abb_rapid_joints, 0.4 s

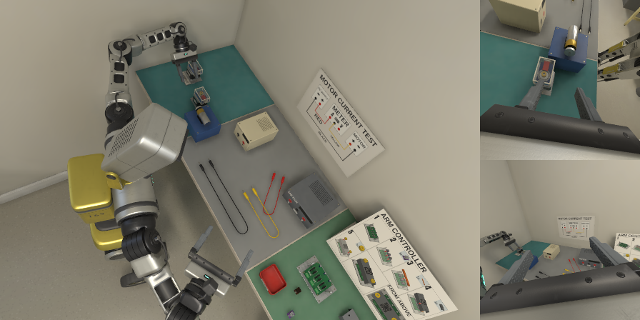R joints 35 60 54 127 -64 91 7, 262 -307 1364, 74 67 -7, 68 -73 11, 110. L joints 91 86 -96 62 -47 94 -100, 374 521 1019, 16 -65 -74, -97 -24 1, 60. Torso joints 443. Base. Camera 71 -427 2164, 32 37 -87, 93 -29 22
T_ROB_R: MoveAbsJ [35.2,60.3,54.0,127.4,-63.6,90.7,7.2], vmax, fine, tool0;
T_ROB_R: g_MoveTo 110.0;
T_ROB_L: MoveAbsJ [90.8,86.4,-95.7,61.8,-46.6,94.1,-100.5], vmax, fine, tool0;
T_ROB_L: g_MoveTo 60.2;
Set_torso [443.1];
Set_base [0.0,0.0,0.0];

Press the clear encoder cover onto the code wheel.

Stop;
